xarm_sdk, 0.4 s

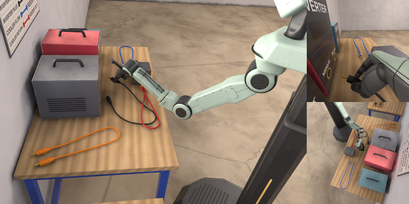R 845 -50 867, 53 12 -84, 21 -98 0, 6, tips 21 37 148, 22 70 150, 8 54 76, -14 52 68. Base. Camera 41 995 1725, 36 -70 -61, -85 -51 8
arm.set_servo_cartesian([844.8, -49.6, 867.3, -179.9, -32.9, 12.2])
arm.set_gripper_position(45)
arm.move_thumb(20.7, 37.1, 148.0)
arm.move_index(21.8, 70.3, 149.5)
arm.move_middle(8.3, 54.2, 76.2)
arm.move_ring(-13.6, 52.2, 67.6)
base.move(0.0, 0.0, 0.0)

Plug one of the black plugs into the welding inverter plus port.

arm.set_servo_cartesian([848.3, -53.0, 867.8, -180.1, -32.8, 13.3])
arm.set_gripper_position(0)
arm.move_thumb(23.7, 74.6, 132.0)
arm.move_index(29.1, 34.6, 130.8)
arm.move_middle(8.3, 54.3, 76.2)
arm.move_ring(-13.6, 52.3, 67.6)
